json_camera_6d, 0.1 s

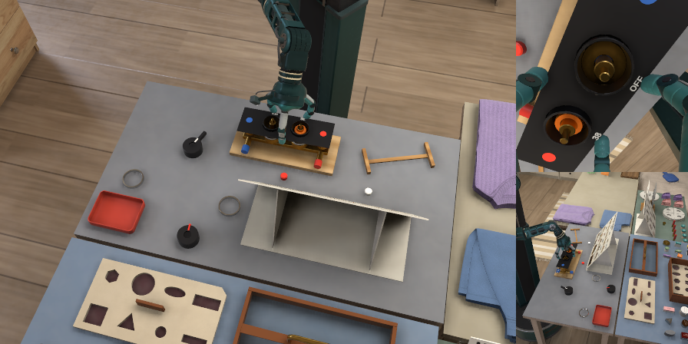R 83 -145 1531, 3 52 85, 25 -83 50, 100, tips 0 -69 152, 46 26 152, -46 27 152. Base. Camera 1321, -3 -52 -85
{"arm": {"position": [0.083, -0.145, 1.531], "rotation": [-0.967, -0.200, 0.158, 0.253, -0.830, 0.497], "gripper": 0.100, "thumb": [0.000, -0.069, 0.152], "index": [0.046, 0.026, 0.152], "middle": [-0.046, 0.027, 0.152]}, "base": [0.000, 0.000, 0.000]}

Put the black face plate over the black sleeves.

{"arm": {"position": [0.084, -0.144, 1.533], "rotation": [-0.967, -0.200, 0.158, 0.253, -0.829, 0.498], "gripper": 0.085, "thumb": [0.000, -0.051, 0.152], "index": [0.041, 0.016, 0.152], "middle": [-0.040, 0.017, 0.151]}, "base": [0.000, 0.000, 0.000]}
